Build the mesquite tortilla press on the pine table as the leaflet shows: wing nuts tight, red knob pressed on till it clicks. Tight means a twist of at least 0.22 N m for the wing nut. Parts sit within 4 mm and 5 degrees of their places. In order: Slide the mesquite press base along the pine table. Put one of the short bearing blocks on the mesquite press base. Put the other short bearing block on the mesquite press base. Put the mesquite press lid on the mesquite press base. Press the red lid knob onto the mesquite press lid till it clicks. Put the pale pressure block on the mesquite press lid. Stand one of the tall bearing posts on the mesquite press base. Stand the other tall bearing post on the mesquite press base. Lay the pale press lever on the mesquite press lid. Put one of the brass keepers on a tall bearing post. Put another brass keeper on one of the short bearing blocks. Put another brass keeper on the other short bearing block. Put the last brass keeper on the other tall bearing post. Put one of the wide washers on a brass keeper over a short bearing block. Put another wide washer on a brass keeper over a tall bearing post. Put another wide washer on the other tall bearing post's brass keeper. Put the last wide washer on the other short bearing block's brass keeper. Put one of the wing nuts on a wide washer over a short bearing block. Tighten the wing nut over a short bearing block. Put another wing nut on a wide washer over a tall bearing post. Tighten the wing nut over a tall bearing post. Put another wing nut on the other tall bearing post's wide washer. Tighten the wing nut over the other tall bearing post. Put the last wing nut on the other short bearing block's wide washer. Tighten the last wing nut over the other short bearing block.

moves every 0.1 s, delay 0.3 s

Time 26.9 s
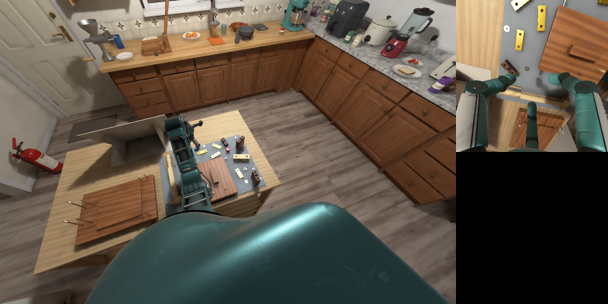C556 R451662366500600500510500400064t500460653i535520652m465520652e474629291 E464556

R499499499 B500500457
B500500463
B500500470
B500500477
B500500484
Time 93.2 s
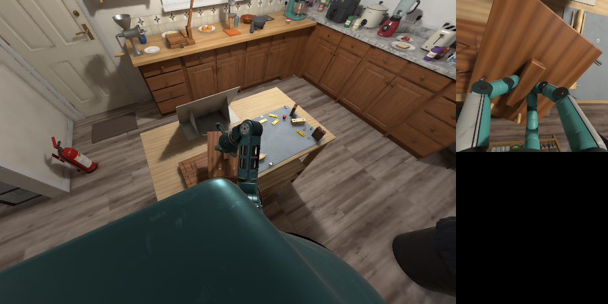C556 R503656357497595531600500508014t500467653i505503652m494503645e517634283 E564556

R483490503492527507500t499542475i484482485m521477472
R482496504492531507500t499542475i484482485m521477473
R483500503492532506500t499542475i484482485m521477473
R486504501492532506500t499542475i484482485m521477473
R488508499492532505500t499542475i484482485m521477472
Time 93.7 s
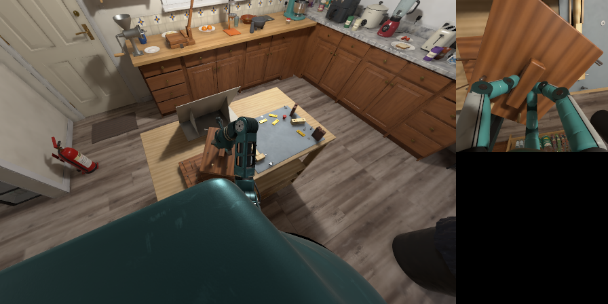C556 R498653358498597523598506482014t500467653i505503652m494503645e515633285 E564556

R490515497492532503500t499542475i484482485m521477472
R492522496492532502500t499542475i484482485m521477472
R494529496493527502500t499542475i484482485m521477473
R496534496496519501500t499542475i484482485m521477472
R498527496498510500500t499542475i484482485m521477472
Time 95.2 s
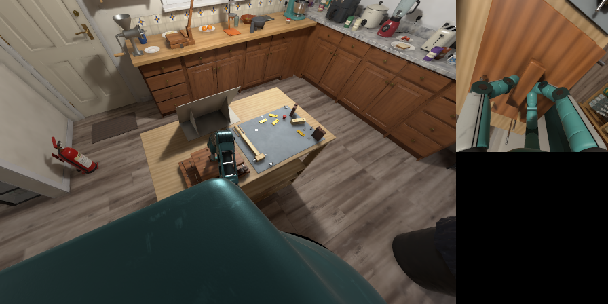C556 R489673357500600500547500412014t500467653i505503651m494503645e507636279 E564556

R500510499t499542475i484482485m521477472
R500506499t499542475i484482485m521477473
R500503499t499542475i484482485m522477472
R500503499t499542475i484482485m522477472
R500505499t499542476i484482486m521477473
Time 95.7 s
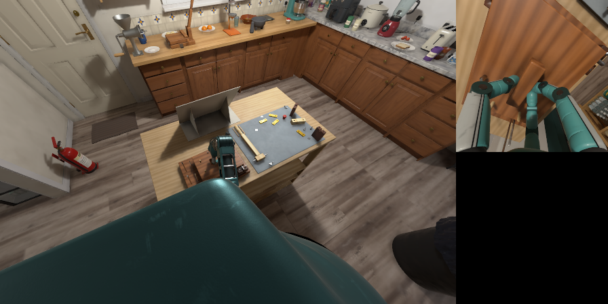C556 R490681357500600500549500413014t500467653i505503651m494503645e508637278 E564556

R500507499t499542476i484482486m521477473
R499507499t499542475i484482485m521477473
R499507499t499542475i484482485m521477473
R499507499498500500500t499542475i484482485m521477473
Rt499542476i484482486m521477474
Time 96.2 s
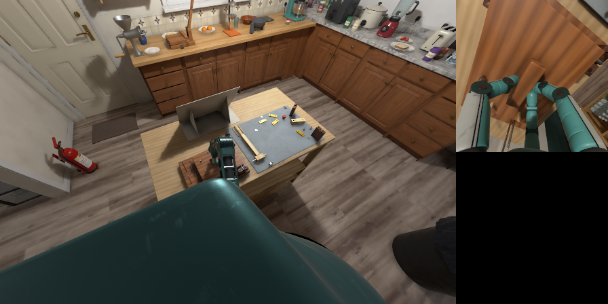C556 R489683359500600502549502413014t500467653i505503651m494503645e507637278 E564556

R499506499t499542476i484482486m521477474
R499502499t499542476i484482486m521477474
R499498499t499542476i484482486m521477474
R499494499t499542476i484482485m521477473
R499490499t499542476i484482485m521477473
R500487499t499542476i484482485m522477472
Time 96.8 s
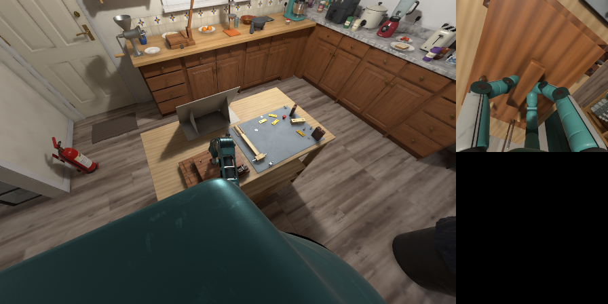C556 R490682358499600502549502413014t500467652i505503651m494503645e508637278 E564556

R500485500t499542476i484482486m521477473
Rt499542476i484482486m521477473
Rt499542476i484482485m521477473
Rt499542476i484482485m522477472
Rt499542476i484482486m522477473
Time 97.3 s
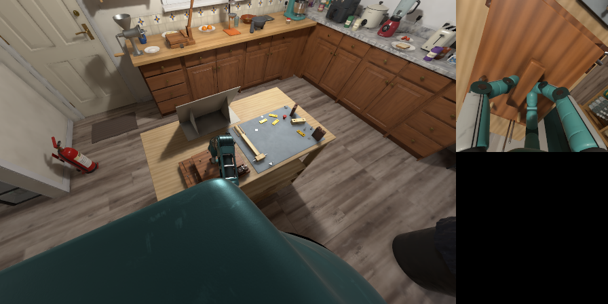C556 R490679357500600500549500413014t500467652i505503651m494503645e508637278 E564556

R500492499t499542476i484482485m521477473
R500481498499501499500t499542476i484482486m521477473
R499472499498501499500t499542476i484482485m522477472
R499478500t499542476i484482485m521477473
Rt499542476i484482486m521477473
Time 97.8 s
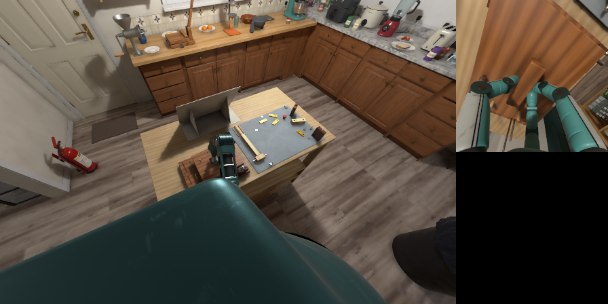C556 R490679357500600500549500413014t500467652i505503651m494503645e508637278 E564556

R501496499500500500500t499542476i484482485m522477472
R501496499t499542476i484482485m522477472
Rt499542476i484482485m522477472
R500498499t499542476i484482485m522477472
R500505499501500501500t499542476i484482485m522477472
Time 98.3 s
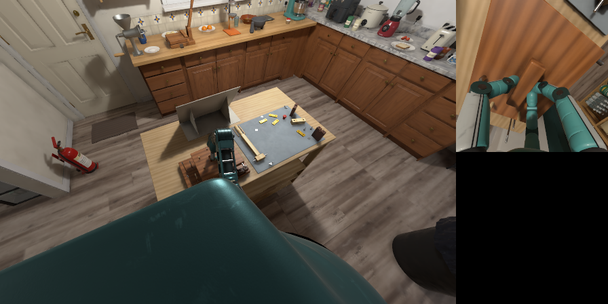C556 R490672357501600497548497412014t500467652i505503651m494503645e507635281 E564556

R501512499t499542476i484482485m522477472
R501516499501500501500t499542476i484482485m522477472
R501514500t499542476i484482485m522477472
R500510499t499542476i484482485m522477472
R500505499t499542476i484482485m522477472
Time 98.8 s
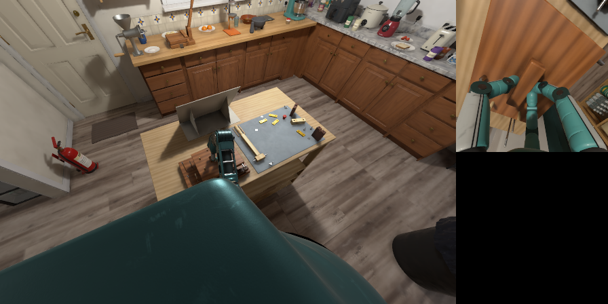C556 R490675357501600497548497412014t500467652i505503651m494503645e507635280 E564556

R500504499t499542476i484482485m522477472
R500503499t499542476i484482485m522477472
R500503499t499542476i484482485m522477472
R500503499t499542476i484482485m522477472
Rt499542476i484482486m521477473
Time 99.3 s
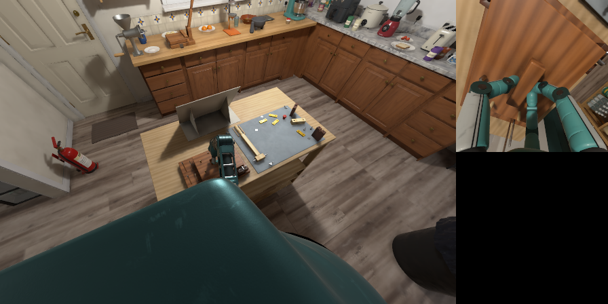C556 R490682357501600498548497412014t500467652i505503651m494503645e507636279 E564556

Rt499542476i484482485m521477473
Rt499542476i484482485m521477473
Rt499542476i484482485m521477473
R500500499t499531486i487489491m517483482
Rt500510497i497496498m505494496
Rt500499500i501500500m499500500
Rt500499500i501501500m499501500
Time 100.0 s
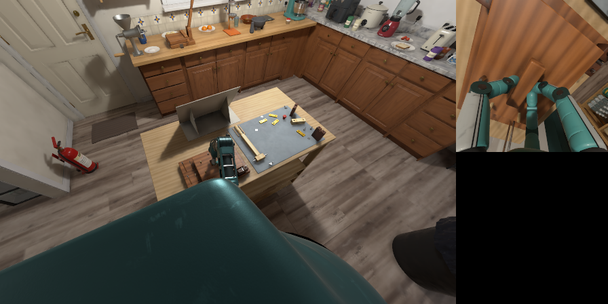C556 R490684357501600498548498412014t500467652i505503651m494503645e508637278 E564556

Rt500499500i501501500m498501500
R500501500t500499499i502501499m498501500
Rt500495499i507504499m490506502
Rt500490499i518511499m479512505
Rt500493500i525515499m480511506
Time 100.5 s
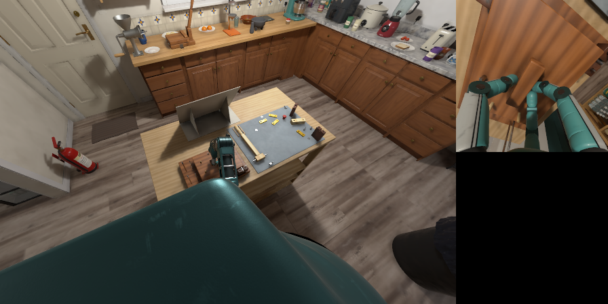C556 R490684358501600498548498412019t500463653i507504652m492504645e508637279 E564556

Rt500498501i519511501
Rt500503500i509505501
Rt500504500m498501501
Rt500505500i500500501m499501501
Rt500505500
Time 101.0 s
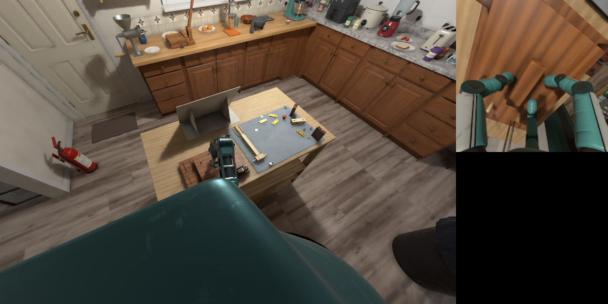C556 R490685358500600498548498412058t500456653i530517651m471517651e508637278 E564556

Rt500505500
hold
R500499500t500502500
R500495500
R500488500
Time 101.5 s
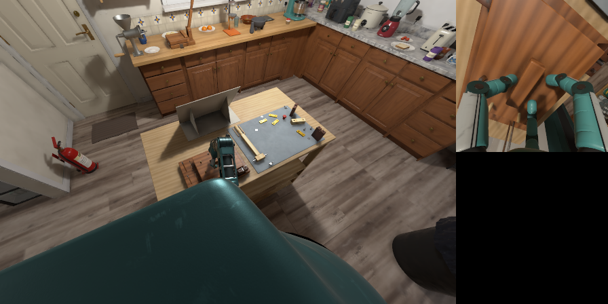C556 R490685358501600498548498412055t500463652i531518653m470518652e508637278 E564556

R500480500t500502500
R500474499
R500470500t500501500
R500471500
R500482500t500499500
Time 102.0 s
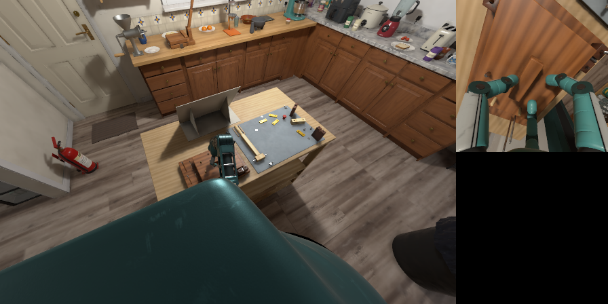C556 R490679358500600498548498412054t500465652i531518653m470518652e507636279 E564556

hold
hold
hold
hold
hold
R500500501
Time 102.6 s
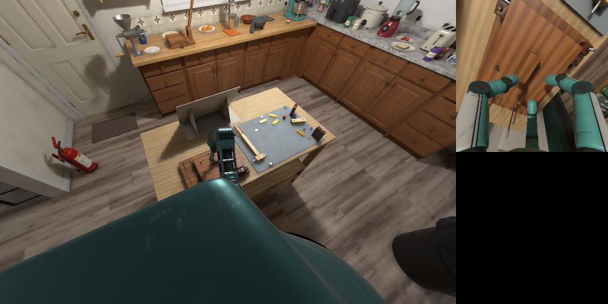C556 R490670357501600498548498412054t500464653i531518653m470518652e507635282 E564556

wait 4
B504500500
B510500501
B518500501
B525500502
B532500502
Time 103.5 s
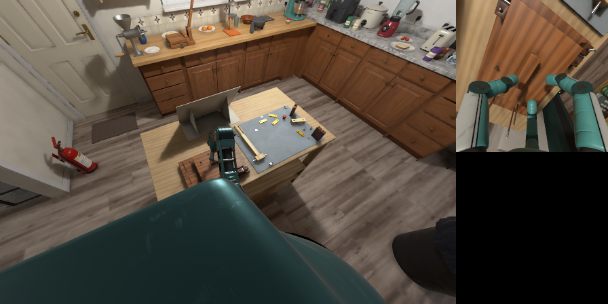C556 R490670358501600498548498412054t500464653i531518653m470518652e507635282 E564556

B539500502
B545500503
B550500503
B555500504
B561500504
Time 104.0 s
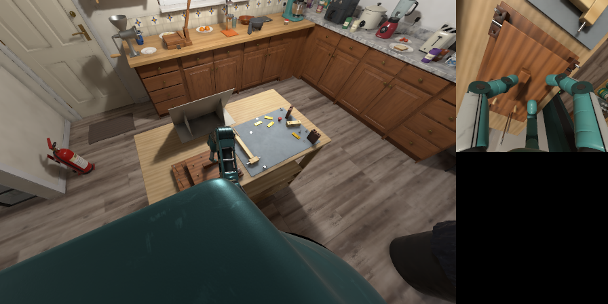C556 R490670358501600498548498412054t500464653i531518653m470518652e507635282 E564556

B565500504
B568500504
B572500504
B573501505
B575501505
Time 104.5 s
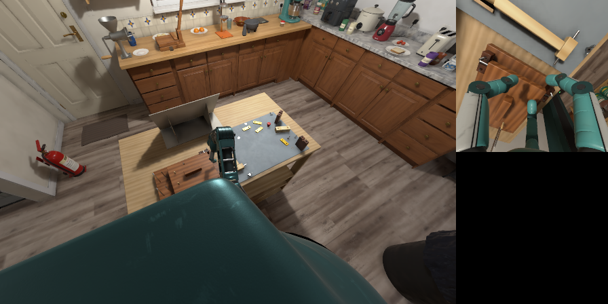C556 R490670358501600498548498412054t500464653i531518653m470518652e507635282 E564556

B576500504
B576500502
B576500504
B575500505
R500500500 B574500504
